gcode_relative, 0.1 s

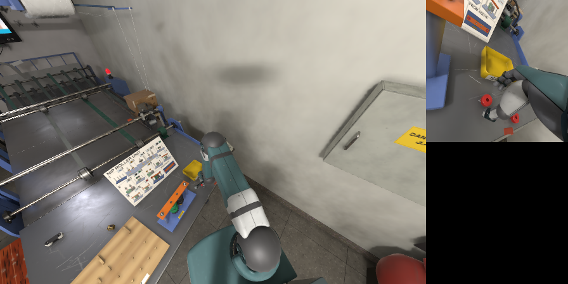R 574 37 47, 0 0 -100, 100 5 0, 59, tips 15 9 124, 24 84 125, 6 84 125. Base. Camera 18 146 993, 68 -24 -69, -33 -94 0

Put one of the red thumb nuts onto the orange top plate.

G91 G1 X0.1 Y0.1 Z-7.1 A0.0 B0.0 C0.0 S53.8
M100 (thumb) 0.0 4.9 0.0
M100 (index) 0.0 -5.2 0.0
M100 (middle) 0.1 -5.6 0.0
